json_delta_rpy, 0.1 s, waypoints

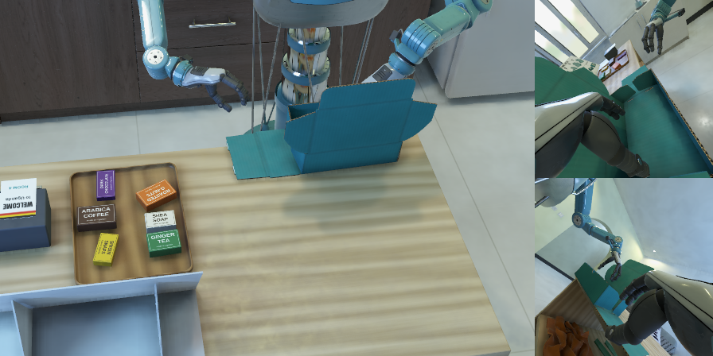R 334 -268 856, 43 60 -68, 40 55 74, 52, tips 15 13 124, 21 80 125, 4 80 125. L 467 35 909, 0 0 -100, -36 93 1, 91, tips 15 5 125, 21 -100 126, 4 -102 126. Base. Camera 1845 -530 2222, -67 16 -73, 18 98 5

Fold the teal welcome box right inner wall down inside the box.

{"right": {"position": {"x": -3.6, "y": -19.7, "z": -80.0}, "rotation": {"roll": 2.7, "pitch": -2.3, "yaw": -18.7}, "grip": 0.53, "thumb": {"thumb_x": -0.4, "thumb_y": 0.7, "thumb_z": 0.4}, "index": {"index_x": 0.0, "index_y": 0.0, "index_z": -0.5}, "middle": {"middle_x": 0.1, "middle_y": -0.5, "middle_z": 0.1}}, "left": {"position": {"x": 7.0, "y": -17.5, "z": -76.0}, "rotation": {"roll": -0.2, "pitch": -0.2, "yaw": 1.3}, "grip": 0.93, "thumb": {"thumb_x": 0.1, "thumb_y": -0.5, "thumb_z": 0.0}, "index": {"index_x": 0.0, "index_y": 0.4, "index_z": 0.2}, "middle": {"middle_x": 0.0, "middle_y": 2.7, "middle_z": 0.0}}, "base": {"forward": 0.3, "left": -0.7, "turn_left": 0.0}}
